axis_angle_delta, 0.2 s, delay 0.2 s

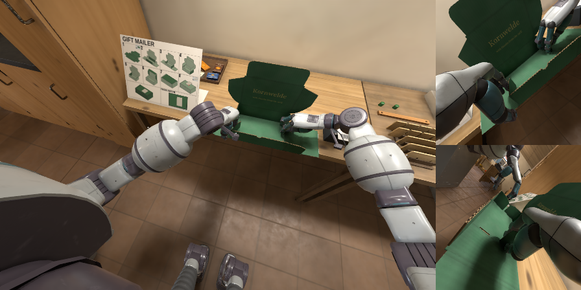R 717 -149 803, 24 36 -90, -6 93 36, 0, tips 18 50 150, 35 67 155, 5 68 154. L 596 105 847, 10 -2 -100, -98 18 -10, 56, tips 21 -20 153, 30 -96 155, 6 -96 155. Base. Head 18 59. Camera 173 21 1436, 49 16 -86, 31 -95 0

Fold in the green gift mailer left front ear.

right position: -0.1 0.1 -1.5; rotation: 0.04 0.31 0.95 1.0; gripper: 0.0; thumb: 0.6 2.0 -0.8; index: -0.6 -1.9 -0.8; middle: 0.1 -1.0 -0.4
left position: 0.1 -1.5 0.1; rotation: 0.20 0.87 0.45 3.0; thumb: 0.0 0.0 0.0; index: 0.0 0.0 0.0; middle: 0.0 0.0 0.0
base: 0.0 0.0 0.0
